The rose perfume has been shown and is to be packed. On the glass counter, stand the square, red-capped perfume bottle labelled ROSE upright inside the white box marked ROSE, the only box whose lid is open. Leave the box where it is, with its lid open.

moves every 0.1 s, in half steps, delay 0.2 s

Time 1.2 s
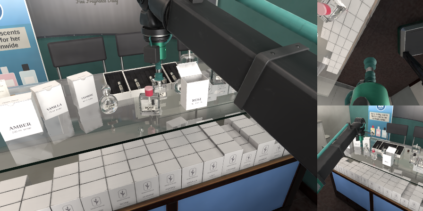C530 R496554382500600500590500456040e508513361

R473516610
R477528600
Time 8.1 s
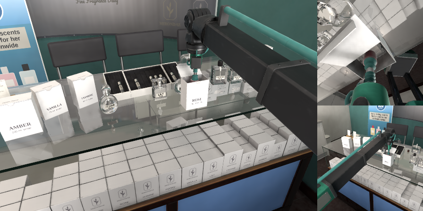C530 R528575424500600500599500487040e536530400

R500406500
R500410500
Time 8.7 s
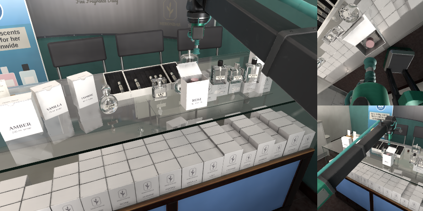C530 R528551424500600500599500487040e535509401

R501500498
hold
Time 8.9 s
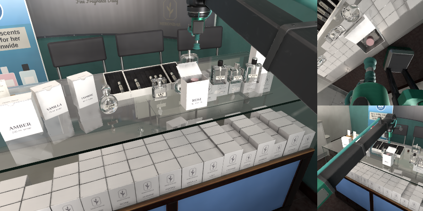C530 R528549424500600500599500487040e535508401

hold
hold
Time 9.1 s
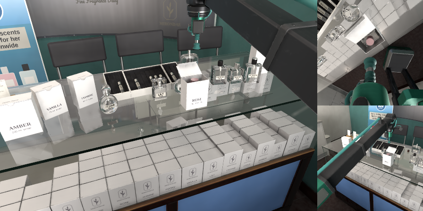C530 R528549424500600500599500487040e535508401

hold
hold
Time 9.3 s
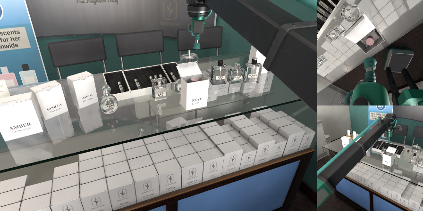C530 R528549424500600500599500487040e535508401

hold
hold
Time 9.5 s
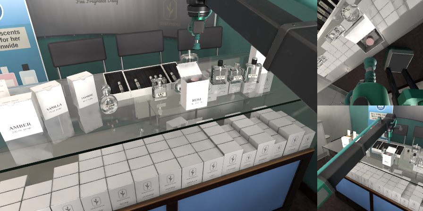C530 R528549424500600500599500487040e535508401

hold
hold
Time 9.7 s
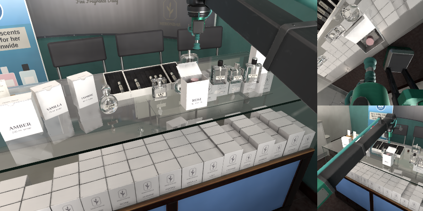C530 R528549424500600500599500487040e535508401

hold
hold
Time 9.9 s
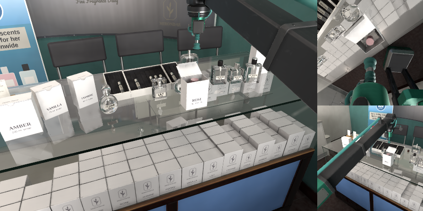C530 R528549424500600500599500487040e535508401

done
